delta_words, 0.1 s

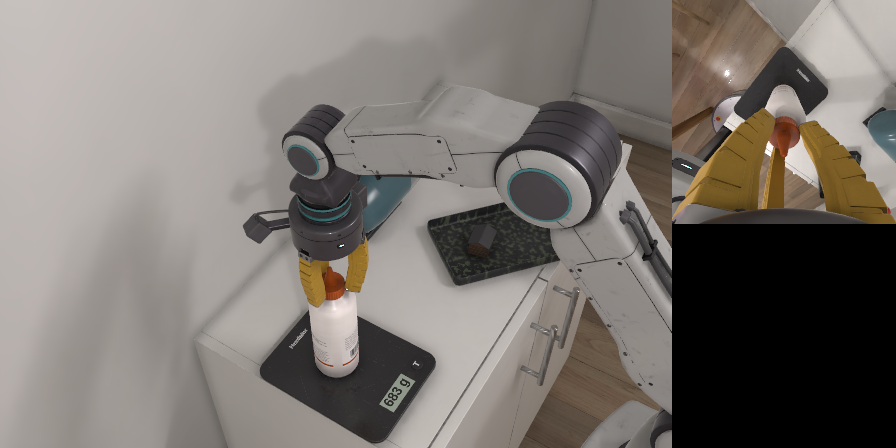R -45 772 631, -1 100 0, -39 -1 92, 35. Camera 1768, -4 72 69, 100 5 0

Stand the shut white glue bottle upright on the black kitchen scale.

R down 2 tipaway 0 open 19
